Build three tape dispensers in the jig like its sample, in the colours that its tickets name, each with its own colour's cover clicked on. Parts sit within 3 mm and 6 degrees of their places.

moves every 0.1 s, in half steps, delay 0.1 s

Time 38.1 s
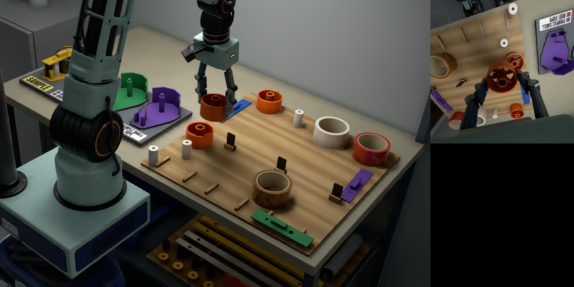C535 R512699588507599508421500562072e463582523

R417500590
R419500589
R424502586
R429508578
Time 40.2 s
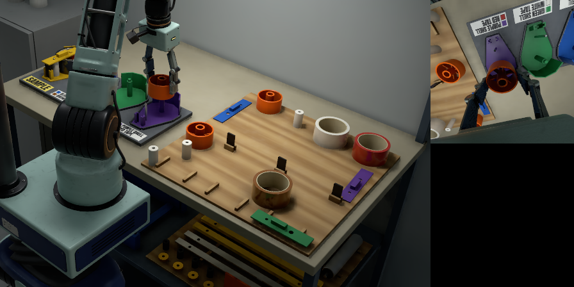C535 R478709627506599508421500562072e459593549

R500510500
R500508500
hold
R500504500
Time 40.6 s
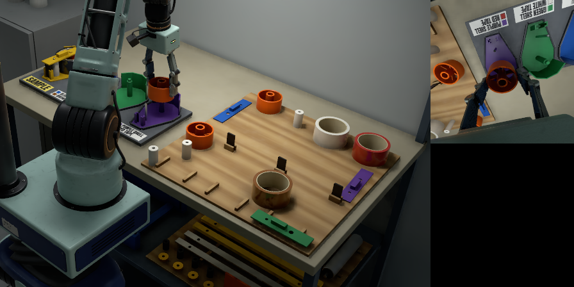C535 R478711627506599508421500562072e459593549

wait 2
R500518500
R500534500
R499556498
R500574500498500501500
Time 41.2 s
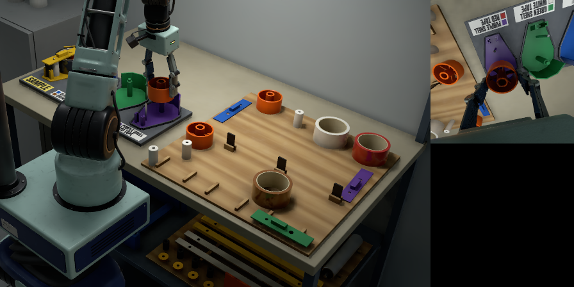C535 R478713627507599509421500562072e459593550

R499548498
R499522496
hold
R498506499
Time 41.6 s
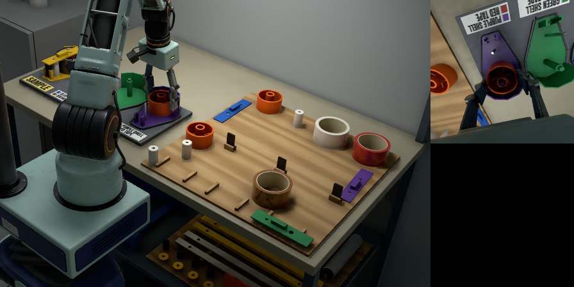C535 R478723627507599509421500561072e460597555

hold
hold
R499500498500500500514
R499500498500500500512
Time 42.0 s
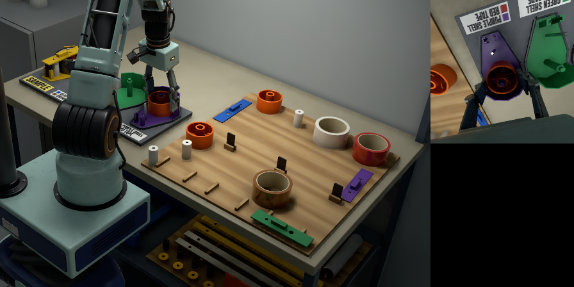C535 R478723627507599509421500562072e460598555

hold
hold
hold
hold
R500484500
